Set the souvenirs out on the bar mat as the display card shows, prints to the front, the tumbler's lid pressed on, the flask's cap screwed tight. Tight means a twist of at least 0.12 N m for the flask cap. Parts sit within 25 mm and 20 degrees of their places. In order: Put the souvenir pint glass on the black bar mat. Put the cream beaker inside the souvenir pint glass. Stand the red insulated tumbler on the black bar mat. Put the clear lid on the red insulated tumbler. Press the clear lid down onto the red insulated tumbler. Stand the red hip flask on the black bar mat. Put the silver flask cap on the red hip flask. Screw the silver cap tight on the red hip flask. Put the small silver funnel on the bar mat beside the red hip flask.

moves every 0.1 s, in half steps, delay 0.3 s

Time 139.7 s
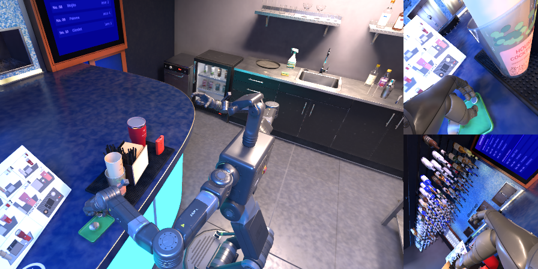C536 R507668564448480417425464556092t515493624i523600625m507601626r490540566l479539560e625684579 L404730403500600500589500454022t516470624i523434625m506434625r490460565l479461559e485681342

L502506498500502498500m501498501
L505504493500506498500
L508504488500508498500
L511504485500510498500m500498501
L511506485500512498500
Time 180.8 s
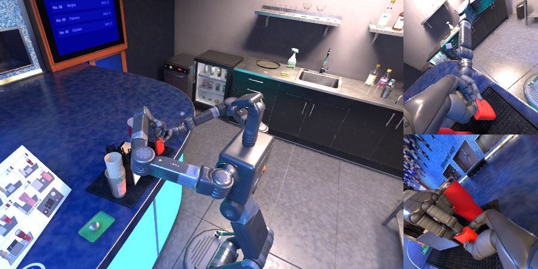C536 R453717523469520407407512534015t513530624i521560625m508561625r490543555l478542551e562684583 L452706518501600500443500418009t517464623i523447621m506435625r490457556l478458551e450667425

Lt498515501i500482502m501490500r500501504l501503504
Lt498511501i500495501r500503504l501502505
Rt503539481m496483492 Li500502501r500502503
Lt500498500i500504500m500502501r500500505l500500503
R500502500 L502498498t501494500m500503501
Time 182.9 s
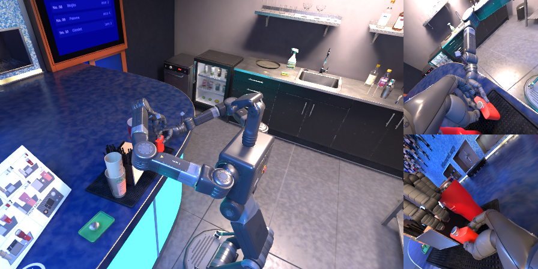C536 R453717522469520407407512534015t514530624i523559625m508561625r490543555l478542551e562684583 L452695518501600500443500418036t515478625i524428625m506428625r490460566l479461560e452661427

Rt500499500i500501500m500501500 L493442397497466505500
R501500496t499499500i500501500m501502500 L495440390495464505500e511460387
Rt499500499i500502499m500502499 L495438388497462505500m500499500e519460387
R502496500t499499500i500503500m500503500 L492438387497460505500i500499500
R505492513t500494500i500509500m499508500r500498504l500499503 L490444385497462505500
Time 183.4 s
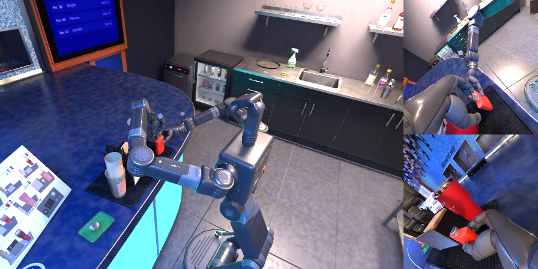C536 R453717523469520407407512534019t515527624i523560626m508562626r490543555l478542551e562684583 L451689508498600499454498411049t515485625i524421625m507421625r490460566l479461560e451658414

R511486528t501489500i500514500m499512500 L488450386499462506500
R517478545t501490500i500513500m499512500r500498507l501498506 L486456384502462508500
R522470552t501494500m499507500r500500504 L483460383502462508500e540506398
R523450556r500500503l500500503e526440506 L480462377504464507500e545514401
R521434548r500500502l500500502 L478464376504464507500e546522407
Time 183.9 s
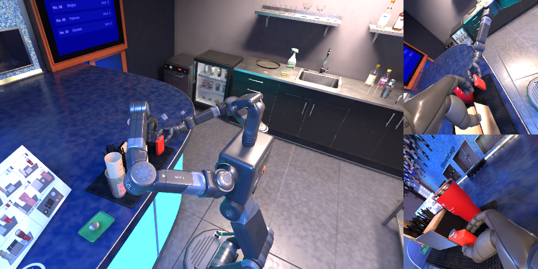C536 R454716526469521407407512534038t514520624i523572625m507573625r490541559l478541554e563683584 L448675478494600497487496401052t515486625i524420625m507420625r490460566l479461560e457652387

R513440532r500500502l500500502 L476466376506464507500e546530415
R507464513r500500502 L476468376506462509500
R502486500r500500502 L474476379506462509500
L472484379506462509500
Rr500499501 L468494380506462507500
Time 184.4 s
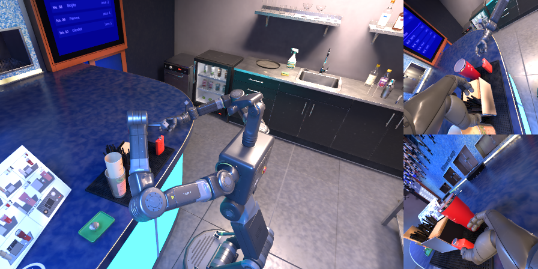C536 R458705536469521407407512534046t515516624i523577625m506577625r490541564l478539559e569671585 L442667449489599499518501402052t515486625i524420625m507420625r490460566l479461560e467656364

L463502383505460505500
L458520389505460503500
R502498502 L452536396504460501500
L448558407503462497500
L445570420503464495500
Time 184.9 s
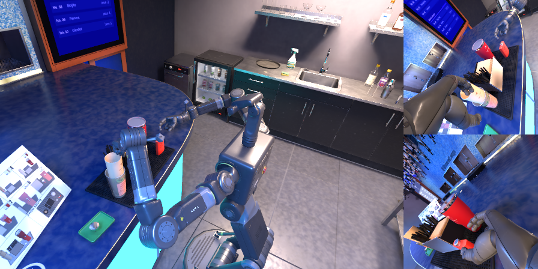C536 R458704536469521407407512534046t515516624i523577625m506577625r490540566l479539559e569670585 L435665423484599500545507411052t515486625i524420625m507420625r490460566l479461560e478669349

L442586435503468493500
L440594446502470491500
L441600456504472489500
Re498500500 L442600460504472489500e515522493
L445598465502474491500
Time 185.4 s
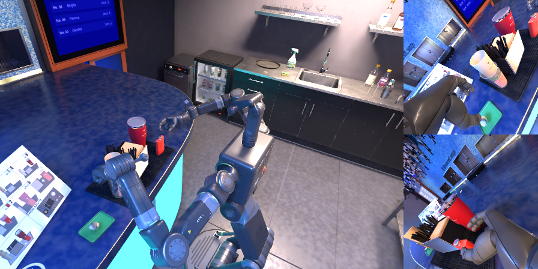C536 R458704536469521407407512534046t515516624i523577625m506577625r490540566l479539559e569670585 L421682400487599499572508431052t515486625i524420625m507420625r490460566l479461560e487681341

L449590467503476493500
L457576473503480493500
L466560477503484493500
L476542483501488496500
L483532488500492498500
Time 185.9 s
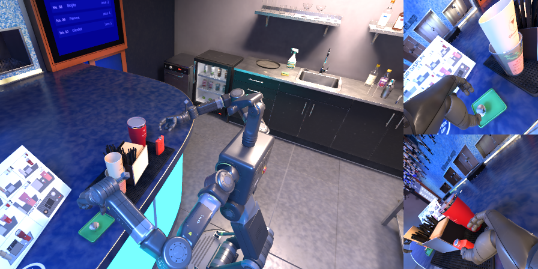C536 R458704536469521407407512534046t515516624i523577625m506577625r490540566l479539559e569669585 L407705391497600500585503448052t515486625i524420625m507420625r490460566l479461560e490685339

L490518492500494500500
L495508497
hold
hold
hold
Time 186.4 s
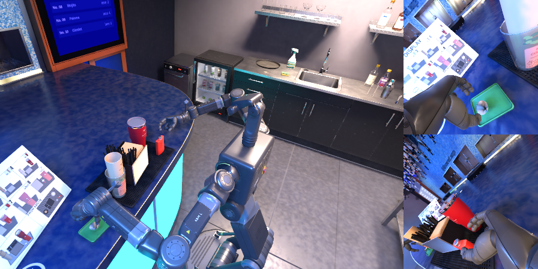C536 R458704536469521407407512534046t515516624i523577625m506577625r490540566l479539559e569670585 L402714388500600500589500455052t515486625i524420625m507420625r490460566l479461560e489684340

hold
hold
R505498503 L503496503
hold
hold
R503500503 L504496501
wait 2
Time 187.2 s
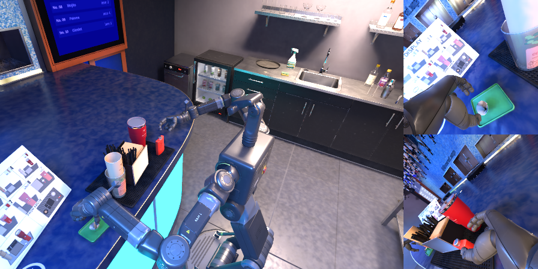C536 R458704536469521407407512534046t515516624i523577625m506577625r490540566l479539559e570669585 L402714388500600500589501455052t515486625i524420625m507420625r490460566l479461560e489684340

L506516501
L511536502500500498500
L510546500
L508538500
L504528501
L504522501
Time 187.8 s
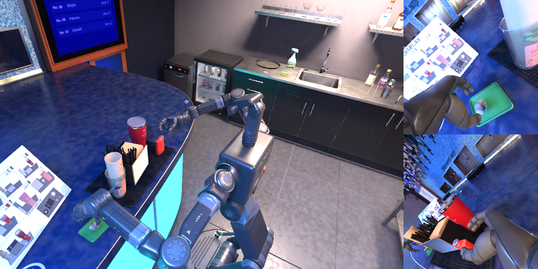C536 R458704537469521407407512534046t515516624i523577625m506577625r490540566l479539559e570670585 L403717388500600500589500455052t515486625i524420625m507420625r490460566l479461560e490685339

L502516502
L502512500
L502506500
hold
hold
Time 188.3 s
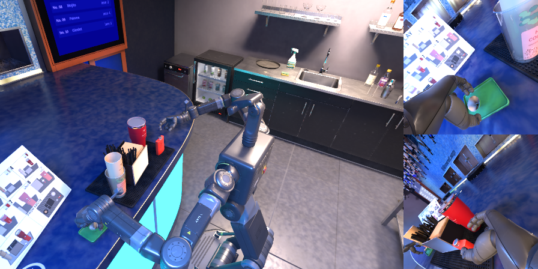C536 R458704537469521407407512534046t515516624i523577625m506577625r490540566l479539559e570670585 L403725388501600500589500455052t515486625i524420625m507420625r490460566l479461560e492685339

L502498502
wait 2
Lt500495500i500505500m500505500
hold
Lt500495500i500505500m500505500
Lt500495500i500505500m500505500
Lt500495500i500505500m500505500
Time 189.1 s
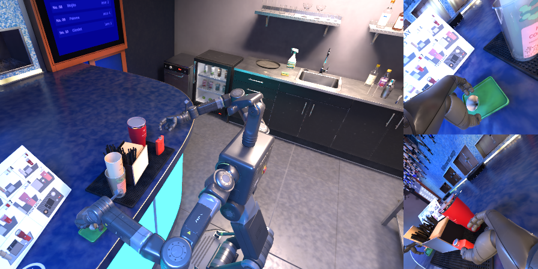C536 R458704537469521407407512534046t515516624i523577625m506577625r490540566l479539559e570670585 L403726387501600500589500455052t515486625i524420625m507420625r490460566l479461560e492685338

Lt500495500i500505500m500505500
Lt500495500i500505500m500505500
Lt500499500i500505500m500501500
Lt500498499i500501500m500501499
Lt500493498i500501499m500503498r500500499l500500499
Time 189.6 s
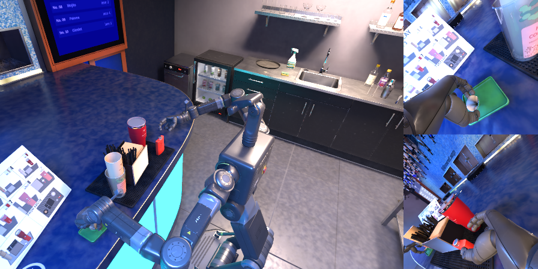C536 R458704537469521407407512534046t515516624i523577625m506577625r490540566l479539559e570670585 L403726387501600500589500455034t515478625i524429625m506429626r490460566l479461560e492685338

Lt501489498i499502499m500504499r500500497l500500497
Lt501491498l501500497
Li499504499r500500497
R504492499500500502500t500503500i500498500m500497500 L502496502m500505499r500500497l501499498
R504464489507500511500t500505500i500495500m500495500 L504488501t500493499l500500498
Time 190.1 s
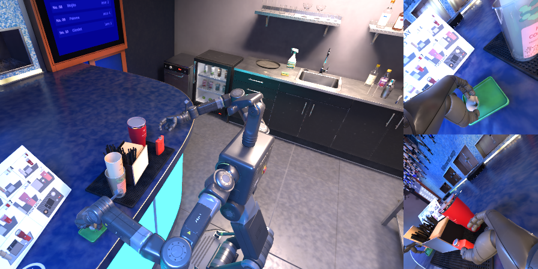C536 R458704537469521407407512534046t515516624i523577625m506577625r490540566l479539559e570670585 L403726387501600500589500455032t515477624i524431625m507430625r490460565l479461559e492685338

R503432477513500522500m500495500 L504476501r500500497l500500498
R503408469518500533500t500504500i500495500m500495500 L504464499r500500497l500500498
R503400467521502536500t500504500i500495500m500495500 L504456501
R503400469521502536500t500504500 L510444508503500495500
R503400469521502536500t500504500m500498500 L517430519508498490500t501492499i500503500r499499499l500499499
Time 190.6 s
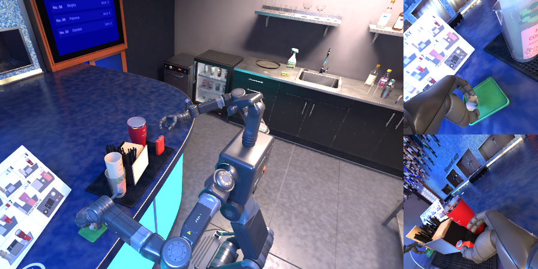C536 R458699535468522408406505534038t515520624i523573625m506573625r490540566l479539559e571669585 L403725387500600500589500455032t515477624i523431625m507430626r491460561l479461555e492685338

R503402469521502538500t501507499i500497500m500496499r500500499 L526412531515498484500
R503408467521502538500t500501500i501500500m500500499r499500500 L534402541522496479500
R503412467521500538500m500501500r500500501 L544398547527496473500r500498499l500499499
R503416467521500536500i500501500r500500501 L549398550528494471500
R505416466521502536500t500499500 L549400554530494470500
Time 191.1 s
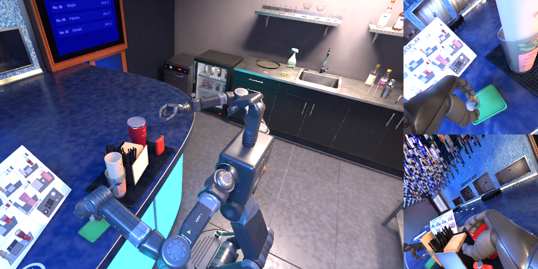C536 R458676527459527413410471533027t515525624i523568625m506568625r490540566l479539559e573669585 L406711390506600505590497456032t515477625i524431625m507430626r490459558l478460553e489683340

R505420466521502538500 L551400560530496470500
R505426466519500539500 L552406566530496469500
R503432469519500539500 L555412569530494469500
R505436466521502536500 L554420576530494469500
R505440466521502536500 L553428578530494469500
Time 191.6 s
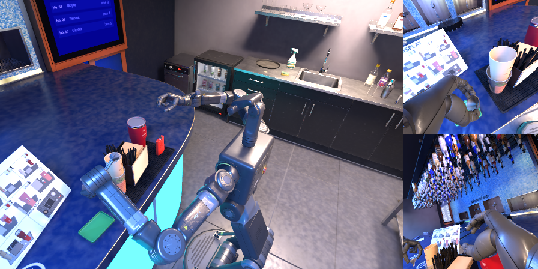C536 R458656519450529419424440526028t515525624i524568625m506568625r490540566l479539559e569671585 L417687403527592529590487458032t515477625i524431626m507430626r490458557l478459552e484678343

R505446466518502535500 L554436584529492467500e485478516
R503454470518500533500 L552446591529492467500e489476513
R503462477515500527500 L550456599527492467500
R504468481512500524500 L547464606527492465500
R505476485508502517500 L544472613527490465500
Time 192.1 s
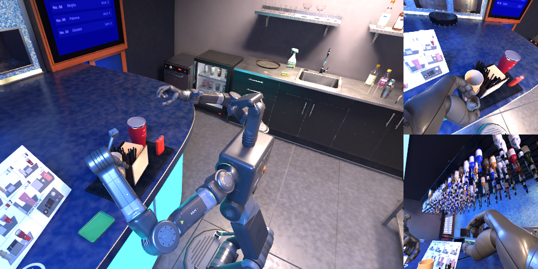C536 R457641511441526424446417514028t515525624i524568625m506568625r490540566l479539559e561675583 L431668422546573551587474458032t515477625i524431626m507430626r490458557l478459552e479673347

R504482489507502513500 L542472613527490467500
R505488493504500507500 L538472610527490467500
R503494497 L534468605530488469500
R504496499500500502500 L527464599530486470500
L520462594533486472500t499492498
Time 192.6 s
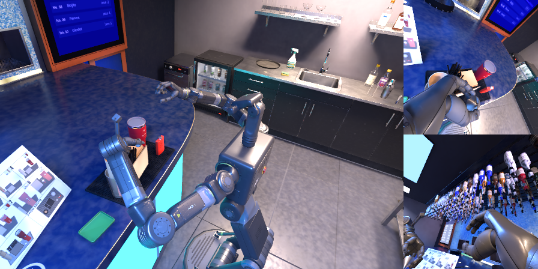C536 R457634506436522427461408506028t515525624i524568625m506568625r490540566l479539559e556677581 L441659448559545567581460456032t515477625i524431626m507430626r490458557l478459552e475669351

L511458586533486472500e481484525
L506456579533484474500e483482524
L502456569531484476500e485480524
R504498501 L500460564530486479500
L500464553525488482500
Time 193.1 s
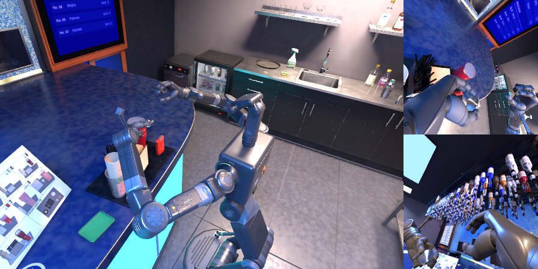C536 R457633506435522427463407505028t515525624i524568625m506568625r490540566l479539559e555678580 L447649471559512580574452453032t515477624i524431626m507430626r490458557l478459552e470665357

L500472545521488485500
L502476534516490490500
L503482524511494493500t501492499m499505498
L503488514507496496500
L503494505503498497500
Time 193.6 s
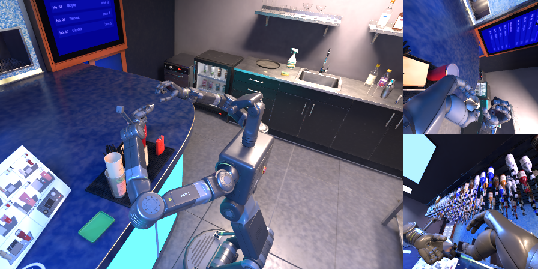C536 R457633506435522427463407505028t515525624i524568625m506568625r490540566l479539559e555678580 L446640486549484586571450450032t514477624i524431626m507430626r490458557l478459552e466661363

hold
hold
L504498501
hold
hold
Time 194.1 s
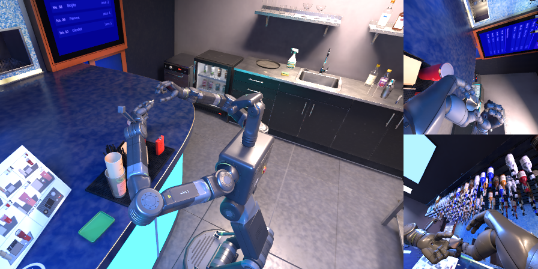C536 R457633506435522427463407505028t515525624i524568625m506568625r490540566l479539559e555678580 L446637489546477586570450449031t515477625i524431626m506430625r490458557l478459552e465660365

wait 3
L504498499
hold
hold
L504498501
hold
R498500492
R487504478500498500500
R479508470502498498500
R478508468502498498500
R484506473
R487506478
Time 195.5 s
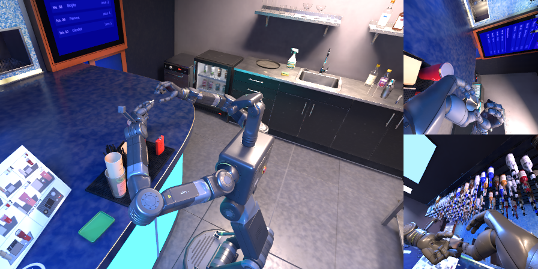C536 R456634504436522427463407505028t515525624i524568625m506568625r490540566l479539559e553678580 L446637489546477586570450449031t515477625i524431626m506430625r490458557l478459552e465660365

R491504486
R493502489
hold
R501498496
hold
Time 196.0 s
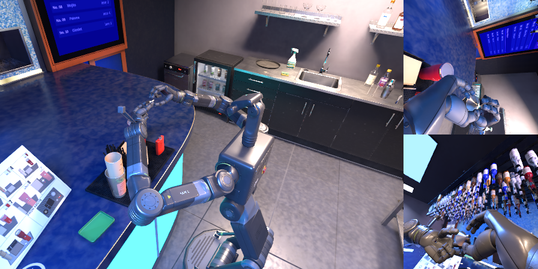C536 R451636498437523426462408504028t515525624i524568625m506568625r490540566l479539559e547678576 L446637489546477586570450449031t515477625i524431626m506430625r490458557l478459552e465660365

hold
hold
L504498501
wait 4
Rt500504500i500495500m500495500
Li499504499m501504499
Rt500504500i500495500m500495500
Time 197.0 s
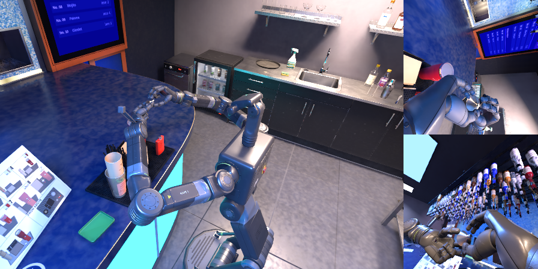C536 R450636497437523426462408504028t515525624i524568625m506568625r490540566l479539559e546679576 L446637489546477586570450449031t515477625i524431626m506430625r490458557l478459552e465660365

Rt500504500i500495500m500495500
Ri500495500m500495500
Rt500503500i500495500m500495500
Rt500504500i500495500m500495500
Ri500495500m500495500
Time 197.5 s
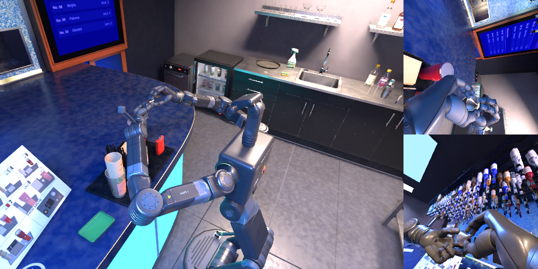C536 R450636497437523426462408504016t515530624i524562625m506562625r490540566l479539559e546679576 L446637489546477586570450449032t515477625i523432625m507430625r490458557l478459552e465660365

Rt500504500i500495500m500495500
Rt500504500i500494500m500495500
R506498501t499504500i500499500m500495500
Rt500502499i499498499m500498499r500500499
R504498501t500506498i499497498m499497498r500500497l500500498
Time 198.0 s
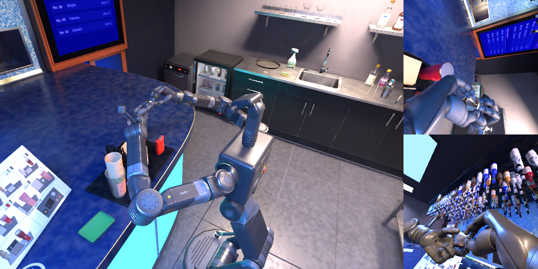C536 R450636497437523426462408504004t516535624i524555626m506554626r490540566l479539559e546679576 L446637489546477586570450449031t515477625i523432625m507430625r490458557l478459552e465660365

Rt500504499i499498499m500498498
Rt500504499r500500497l501500497
R504498501r500500497
Rr500501498 Lt502492499m499504499
hold
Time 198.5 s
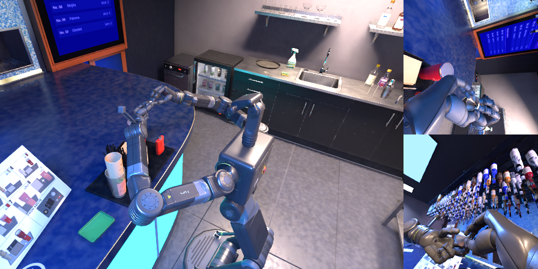C536 R450636497436523426462407504003t515536624i524554625m506553626r490540564l478540557e546679576 L446637489546477586570450449032t514477625i523432625m507430625r490458557l478459552e465660365

hold
Lt501496499i500502499m500502499
Lt499500500i501500500m501500500
Lt499501500i500499500m501499500
Lt500501500i500498500m500498500
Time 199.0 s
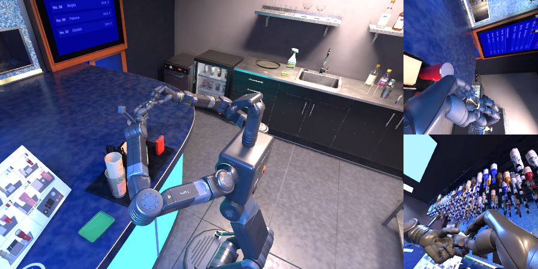C536 R450636497436523426462407504003t515536624i523554626m507554626r490541562l479540556e546679576 L446637489546477586570450449032t515477625i523432625m506430625r490458557l478459552e465660365

Lt500502500i499497500m500497500
Lt500503500i500497500m500497500
Lt500507500i500491500m500492500r500500502l500501502
Lt501507500r500500504l500500503
Ll501502505
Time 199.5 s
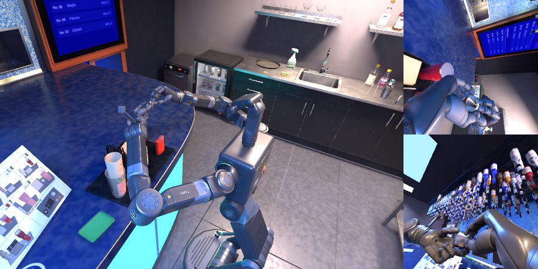C536 R450636497437523426462408504003t515536624i523554626m507554626r490541562l479540556e546679576 L446637489546477586570450449037t514480625i523429625m507427625r490458557l478459552e465660365

Lr500500504l500500503
Li500499500r500503504
Lr500502504l500500502
hold
Lt500499500r500500502
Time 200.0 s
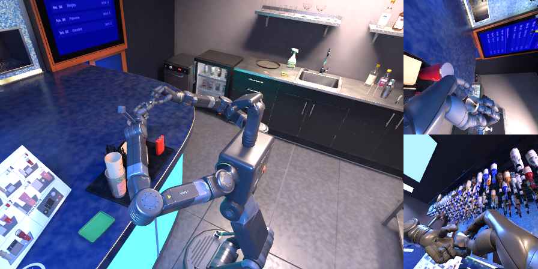C536 R450636497437523426462408504003t515536624i523554626m507554626r490541562l479540556e546679576 L446637489546477586570450449052t515487625i523421625m507420625r490458562l478460556e465660365

hold
Ll500500501
L503498497
L500500490l501501501
L494502481
L487506472
L483508461
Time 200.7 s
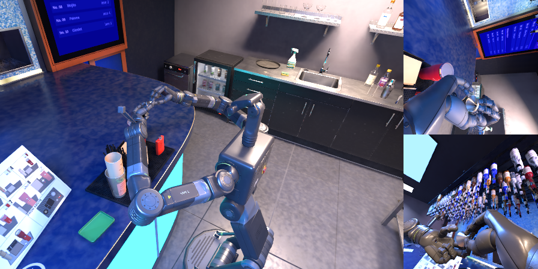C536 R450636497437523426462408504003t515536624i523554626m507554626r490541562l479540556e546679576 L446637489546477586570450449051t515486625i523420625m507420625r490460566l478460559e465660364

L479510452
R504508501506500499500 L480508457
R507526505518502496500 L490504476
R508544506531504493500
R509554510537506490500 L505496503
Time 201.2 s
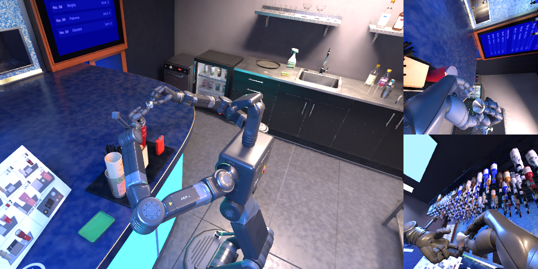C536 R450636497437523426462408504003t515536624i523554626m507554626r490541562l479540556e546679576 L442639482546477586570450449051t515486625i523420625m507420625r490460566l479461559e467665360

R510560508540506489500
R511562504542504486500
R512566497542502486500
R513568495542500484500
R517572492540498485500
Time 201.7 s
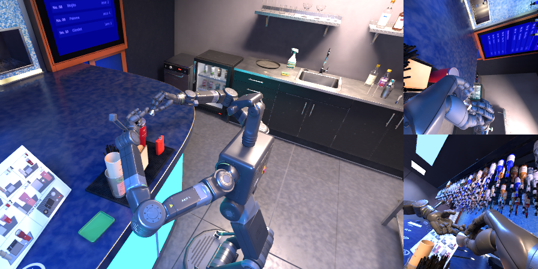C536 R452649499437546438456412481003t515536624i523554626m507554626r490541562l479540556e553666578 L440640479546477586570450449051t515486625i523420625m507420625r490460566l479461559e468667359

R520570489542496484500
R520572487540494485500
R515572486539494483500
R511578487541494482500
R506582490542496484500e477440444
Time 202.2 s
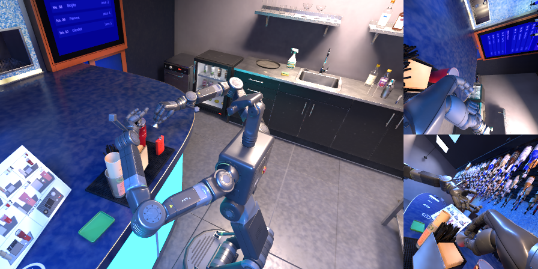C536 R455667497444571456446429454003t515536624i523554626m507554626r490541562l479540556e558647574 L440640479546477586570450449051t515486625i523420625m507420625r490460566l479461559e468667359

R502590498542498484500e469450444
R495598503540498487500e459460438
R489598507540500489500e451464431
R483600508539500489500t501504499m499498499r500501499l500501499e444474427
R483588508533500492500
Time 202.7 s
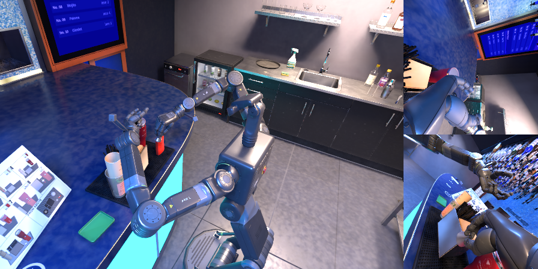C536 R456688496456588481440456433003t515536624i523554626m507554626r490541562l479540556e554633563 L440640478546477586570450449051t515486625i523420625m507420625r490460566l479461559e468667359

R485576507527500494500
R489560507523500495500
R493544506518502496500
R497530505512502497500
R501516504
